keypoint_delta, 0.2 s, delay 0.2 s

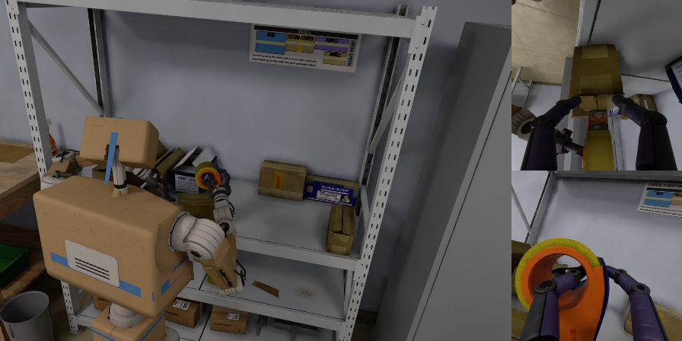R -115 710 1440, -20 -33 92, 95 -29 11, 21, tips 0 -21 145, 0 17 147. L -305 829 1425, 72 69 10, -13 0 99, 47, tips 0 32 146, 0 -32 146. Base. Camera 976, 3 43 90, 100 -7 0

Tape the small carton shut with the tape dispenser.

R501503501517497502488506498t500523491i500458473 L500501500500501494498500503t500500500i500500500 B500500500
